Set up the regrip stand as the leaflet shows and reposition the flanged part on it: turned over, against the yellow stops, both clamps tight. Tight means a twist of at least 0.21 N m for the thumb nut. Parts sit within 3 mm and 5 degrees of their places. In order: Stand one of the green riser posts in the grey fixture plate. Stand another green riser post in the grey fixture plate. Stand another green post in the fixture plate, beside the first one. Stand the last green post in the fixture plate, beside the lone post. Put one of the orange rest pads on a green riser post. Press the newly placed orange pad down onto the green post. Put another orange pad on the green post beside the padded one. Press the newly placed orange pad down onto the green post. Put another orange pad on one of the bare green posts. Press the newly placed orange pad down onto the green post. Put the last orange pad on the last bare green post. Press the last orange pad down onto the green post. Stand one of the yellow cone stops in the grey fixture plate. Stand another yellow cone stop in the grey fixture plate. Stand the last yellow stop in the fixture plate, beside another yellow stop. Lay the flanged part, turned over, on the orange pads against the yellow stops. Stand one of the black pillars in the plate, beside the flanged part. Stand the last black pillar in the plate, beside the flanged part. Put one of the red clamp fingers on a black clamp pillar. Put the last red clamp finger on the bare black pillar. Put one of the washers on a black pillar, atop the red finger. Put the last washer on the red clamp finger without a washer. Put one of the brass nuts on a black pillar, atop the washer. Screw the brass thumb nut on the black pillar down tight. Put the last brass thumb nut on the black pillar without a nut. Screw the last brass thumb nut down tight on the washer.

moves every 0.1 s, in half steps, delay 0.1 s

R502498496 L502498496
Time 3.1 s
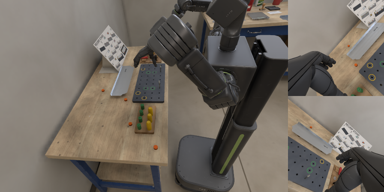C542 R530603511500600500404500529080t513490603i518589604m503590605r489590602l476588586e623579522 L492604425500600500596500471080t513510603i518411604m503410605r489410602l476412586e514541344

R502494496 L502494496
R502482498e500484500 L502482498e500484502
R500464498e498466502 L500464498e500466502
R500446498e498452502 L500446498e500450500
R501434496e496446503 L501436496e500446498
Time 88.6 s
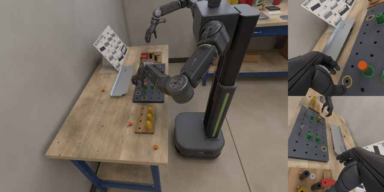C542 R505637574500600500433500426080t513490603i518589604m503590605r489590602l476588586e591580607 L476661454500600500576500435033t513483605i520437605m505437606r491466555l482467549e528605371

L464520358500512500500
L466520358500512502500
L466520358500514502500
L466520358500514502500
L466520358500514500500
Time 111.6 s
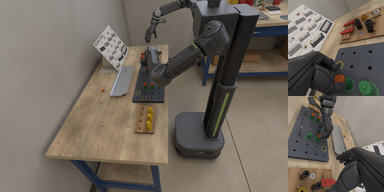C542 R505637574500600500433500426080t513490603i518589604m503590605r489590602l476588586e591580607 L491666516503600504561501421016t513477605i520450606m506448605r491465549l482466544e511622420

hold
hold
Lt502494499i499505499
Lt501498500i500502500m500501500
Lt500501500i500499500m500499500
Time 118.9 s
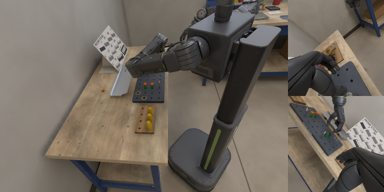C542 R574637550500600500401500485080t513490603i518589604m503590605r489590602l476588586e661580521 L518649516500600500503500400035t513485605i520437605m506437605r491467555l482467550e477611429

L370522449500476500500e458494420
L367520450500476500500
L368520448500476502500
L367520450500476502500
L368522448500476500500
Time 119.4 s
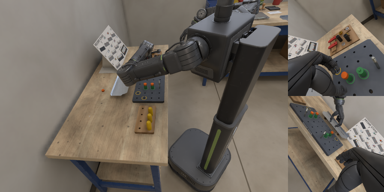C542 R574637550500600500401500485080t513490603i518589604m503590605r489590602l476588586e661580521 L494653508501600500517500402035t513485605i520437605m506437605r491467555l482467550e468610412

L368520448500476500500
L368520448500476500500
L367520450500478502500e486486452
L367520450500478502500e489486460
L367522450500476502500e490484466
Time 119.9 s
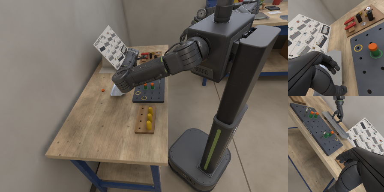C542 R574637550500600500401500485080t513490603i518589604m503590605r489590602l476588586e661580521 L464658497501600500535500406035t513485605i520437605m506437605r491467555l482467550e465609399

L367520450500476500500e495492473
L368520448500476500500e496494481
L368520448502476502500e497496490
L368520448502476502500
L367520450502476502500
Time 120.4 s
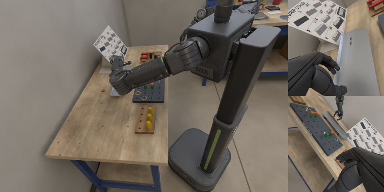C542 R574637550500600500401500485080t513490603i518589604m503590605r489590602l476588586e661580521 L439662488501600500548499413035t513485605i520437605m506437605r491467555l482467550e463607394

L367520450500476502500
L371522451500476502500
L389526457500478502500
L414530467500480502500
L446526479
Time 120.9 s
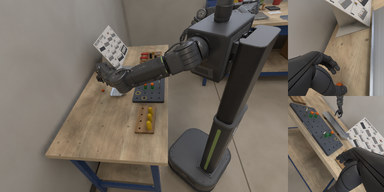C542 R574637549500600500401500485080t513490603i518589604m503590605r489590602l476588586e661580521 L409667477501600500563500423035t513485605i520437605m506437605r491467555l482467550e464607398

hold
hold
hold
hold
L502498498
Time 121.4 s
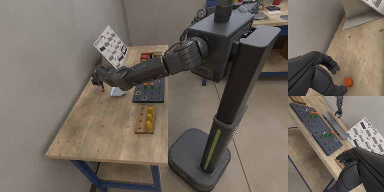C542 R574637549500600500401500485080t513490603i518589604m503590605r489590602l476588586e661580521 L402671475500600500568500426035t513485605i520437605m506437605r491467555l482467550e465608402

hold
hold
L504496499
hold
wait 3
L502522498
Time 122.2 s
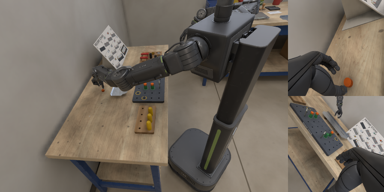C542 R574637549500600500401500485080t513490603i518589604m503590605r489590602l476588586e661580521 L403670475500600500568500426035t513485605i520437605m506437605r491467555l482467550e465608402

L502544498
L502556498
L502552498
L502536498
hold
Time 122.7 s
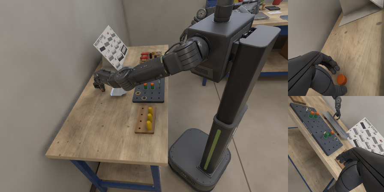C542 R574637550500600500401500485080t513490603i518589604m503590605r489590602l476588586e661580521 L403679475500600500568500426035t513485605i520437605m506437605r491467555l482467550e467611406

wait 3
Lt500500499
hold
hold
L501500496
hold
hold
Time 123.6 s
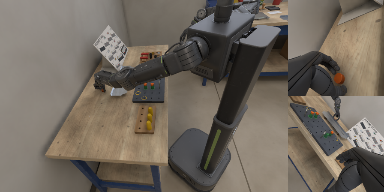C542 R574637550500600500401500485080t513490603i518589604m503590605r489590602l476588586e661580521 L403680475500600500568500426035t513484604i520437605m506437605r491467555l482467550e468612408

hold
Lt500498500i500502500m500502500
Lt500496500i500504500m500504500
hold
Lt500497500i500504500m500504500
Lt500497500i500504500m500504500
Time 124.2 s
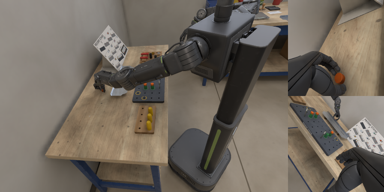C542 R574637550500600500401500485080t513490603i518589604m503590605r489590602l476588586e661580521 L403680475500600500568500426029t513482604i520439605m506440605r491467555l482467550e468612408

Li500504500m500504500
Lt500497500i500504500m500504500
Lt500497500i500505500m500504500
Li500505500m500504500
Lt499497500i500505500m500504500
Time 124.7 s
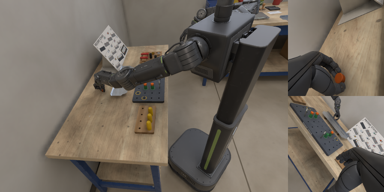C542 R574637550500600500401500485080t513490603i518589604m503590605r489590602l476588586e661580521 L403680475500600500568500426020t513478604i520444605m506446605r491467555l482467550e468612408

Lt499501500i500506500m499500500
Li500506500m500499500
Lt500501500i500507500
Lt501496500i499502499m500502500
Lt501491498i499503498m500504498r500499498l501500499
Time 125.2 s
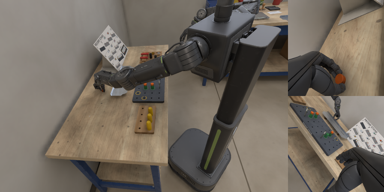C542 R574637550500600500401500485080t513490603i518589604m503590605r489590602l476588586e661580521 L402680475500600500568500426019t512479604i521449606m506447605r491467555l482467550e468612408

Lt501490498r500500497l501500498
L502498496t501491498i499505499m500504499
L504476499r500500498l500500498
L508450499r500500498l500500498
L518430504r500500498e477468457
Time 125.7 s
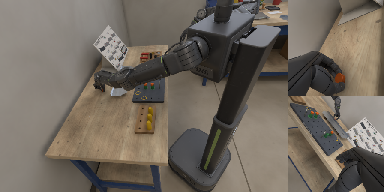C542 R574637550500600500401500485080t513490603i518589604m503590605r489590602l476588586e661580521 L403680475500600500568500426016t513477604i520448606m506449605r492467553l482467548e468612407

L533426508
L562438520i499505498r500499498l500499498
L591450532
L612466541
L623478544
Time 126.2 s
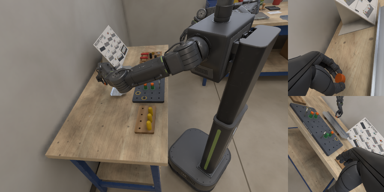C542 R574637549500600500401500485080t513490603i518589604m503590605r489590602l476588586e661580521 L413666479499600500568500426015t513477604i520449606m505449605r492466550l482466545e464606397

L629486547r500499499l500499499
L631488549e504510513
L633490550e507512523
L631490549e510516532
L631490547e513518540
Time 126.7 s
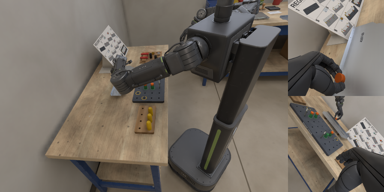C542 R574637550500600500401500485080t513490603i518589604m503590605r489590602l476588586e661580521 L439663489499600500568500427015t513477604i520449606m505450605r492465549l482465544e464608397

L631488547e516520546
L629488547e517518553
L629488547e523518559
L627488547e528520566
L629488547e527508574
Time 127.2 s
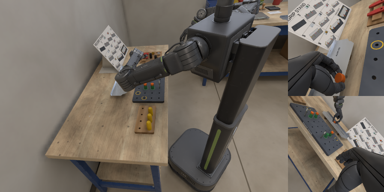C542 R574637550500600500401500485080t513490603i518589604m503590605r489590602l476588586e661580521 L466661500500600500568500427015t513477604i520449606m505450605r492465549l482465544e467612406

L629488547e523486584
L629488547e520464593
L629490547e525450600
L621494544e531444601
L598516535e533452587
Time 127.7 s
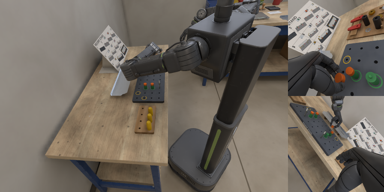C542 R574637550500600500401500485080t513490603i518589604m503590605r489590602l476588586e661580521 L490660509500600500568500427015t513477604i520449606m505450605r492465549l482465544e472609423

L568536523e530466564
L535536509e521482539
L514520502e512490520
hold
hold
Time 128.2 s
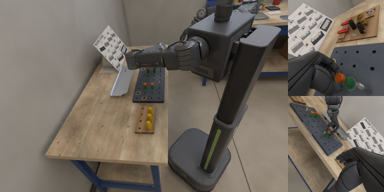C542 R574637550500600500401500485080t513490603i518589604m503590605r489590602l476588586e661580521 L503665514499600500568500427015t513477604i520449606m505450605r492465549l482465544e477602435

hold
hold
L500502498498500500500
L498504498494500499500e506488515
L496506499490500501500e508480519
L496506499490500501500
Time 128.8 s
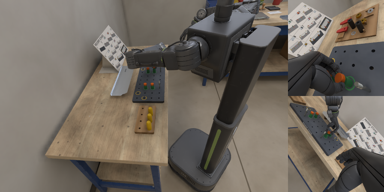C542 R574637550500600500401500485080t513490603i518589604m503590605r489590602l476588586e661580521 L503665514500600498568499426015t513477604i520449606m505450605r492465549l482465544e478602436

hold
hold
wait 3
L498500498
hold
L498502498
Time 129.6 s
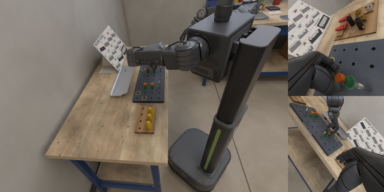C542 R574637550500600500401500485080t513490603i518589604m503590605r489590602l476588586e661580521 L503666514500600494568496427015t513477604i520449606m505450605r492465549l482465544e479600438

L498504498
L501508496
L501508496e503498504
hold
hold
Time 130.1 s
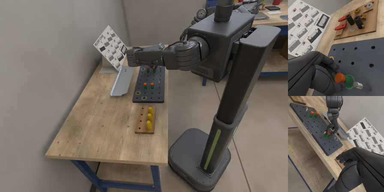C542 R574637550500600500401500485080t513490603i518589604m503590605r489590602l476588586e661580521 L503668514500600494568496427015t513477604i520449606m505450605r492465549l482465544e479600438

hold
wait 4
L498500498
hold
hold
L499498496
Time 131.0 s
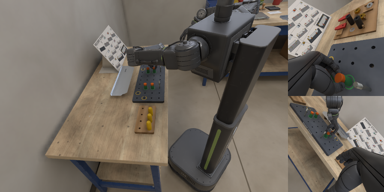C542 R574637550500600500401500485080t513490603i518589604m503590605r489590602l476588586e661580521 L503668514500600494568496427015t513477604i520449605m505450605r492465549l482465544e479600438

hold
hold
Lt500496499i500502499m500501499
Lt500499500i500501500m500501500
Lt500501500i500499500m500499500
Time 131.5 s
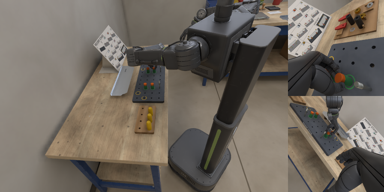C542 R574637550500600500401500485080t513490603i518589604m503590605r489590602l476588586e661580521 L502668514500600494568496427015t512477604i521448605m505449605r492465549l482465544e479600438

Lt500502500i500498500m500498500
Lt500502500i500498500m500497500
Lt500503500i500497500m500497500
Lt500505500i500493500m500492500r500500502l500500501
Lt500503500l501502504
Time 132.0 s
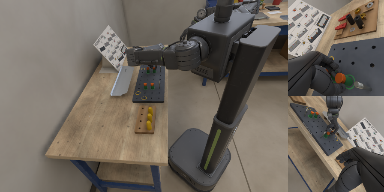C542 R574637550500600500401500485080t513490603i518589604m503590605r489590602l476588586e661580521 L502668514500600494568496427022t512480604i521445606m506446605r492465549l482465544e479599438

Lt500501500r500501505
Li499498500l500501502
Lr500501504l500500501
Lr500500502l500500501
L500490498504500501500l500501502
L501474496510500499500r500500501l500500501
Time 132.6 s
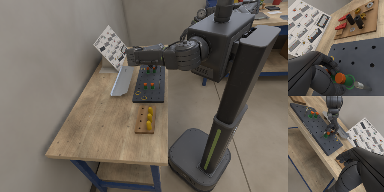C542 R574637550500600500401500485080t513490603i518589604m503590605r489590602l476588586e661580521 L502668514500600494568496427030t512482604i520439606m506440605r492466554l482467548e479600438

L491468505512500500500l500500501
L477476521
L472492527
L479508521
L491518509
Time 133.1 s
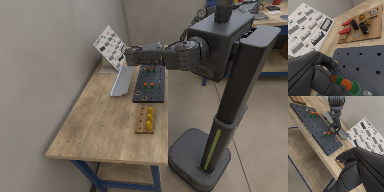C542 R574637549500600500401500485080t513490603i518589604m503590605r489590602l476588586e661580521 L500664516500600499568500426030t512482604i520439606m506440605r492466556l482467549e477598437

L498522502
L499524496t501498500
L499524496
hold
Lt502498501
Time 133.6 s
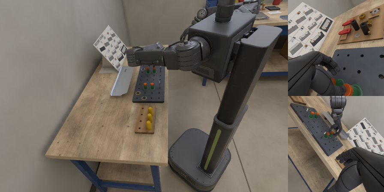C542 R575637549500600500401500485080t513490603i518589604m503590605r489590602l476588586e661580521 L499665518500600500568499426031t512483604i520439606m506440605r492466556l482467549e478599438

hold
Lt502497501
L498518498t503500501i500498500m500497500
L498498498
L498472498e492478499
L498440498e486464496
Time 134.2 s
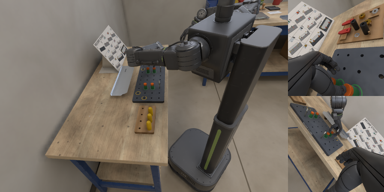C542 R574637549500600500401500485080t513490603i518589604m503590605r489590602l476588586e661581521 L499665518501600499568498426033t512484605i520437606m506437605r492466556l482467549e478599438

L501410496t501501500e482436498
L503406494t499501500e487424504
L503418494e491424505
L501448496e496446503
Le499470504
